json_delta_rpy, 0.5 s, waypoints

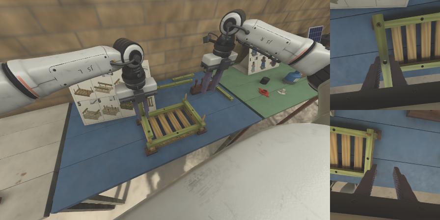R 419 -430 999, 0 0 -100, -10 -99 0, 42. L 446 -97 959, 0 0 -100, -11 -99 0, 21. Base. Camera 139 -38 1332, 58 -32 -75, -48 -88 0

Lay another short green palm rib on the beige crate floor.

{"right": {"position": {"x": -0.8, "y": 0.8, "z": -0.8}, "rotation": {"roll": 0.1, "pitch": 0.2, "yaw": 0.0}}, "left": {"position": {"x": -0.8, "y": 2.7, "z": -14.0}, "grip": 0.00}, "base": {"forward": -0.3, "left": 0.0, "turn_left": 0.0}}
